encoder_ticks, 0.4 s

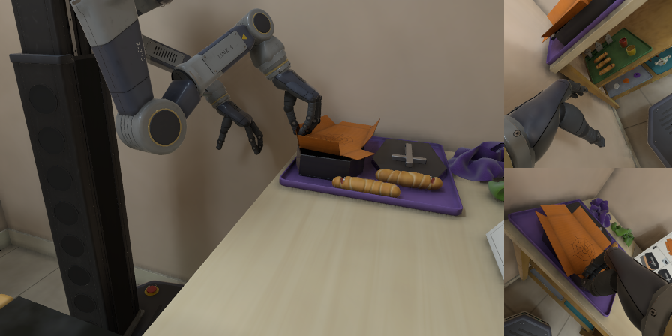R joints -35 20 -22 97 -21 -93 49, 392 84 880, -2 0 -100, 100 6 -2, 0, tips 16 41 124, 21 53 125, 4 52 125, -12 50 120, -28 51 109. L joints 0 -54 19 119 40 -35 -39, 208 260 762, 0 0 -100, -100 9 0, 96, tips 15 12 123, 21 -106 124, 4 -106 125, -13 -107 122, -28 -104 102. Torso joints 609. Base. Camera 423 -705 1102, -16 91 -38, 98 18 2
1646,2275,1798,3156,1811,989,2600,0,16,41,124,21,53,125,4,52,125,-12,50,120,-28,51,109,2051,1430,2259,3401,2507,1654,1607,96,15,12,123,21,-106,124,4,-106,125,-13,-107,122,-28,-104,102,609,0,0,2048

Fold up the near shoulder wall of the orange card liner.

1660,2381,1863,3052,1968,889,2541,0,17,59,117,20,43,121,5,49,123,-11,47,119,-28,51,109,2051,1430,2260,3402,2508,1652,1607,96,15,12,123,21,-106,124,4,-106,125,-13,-107,122,-28,-104,102,609,0,0,2048
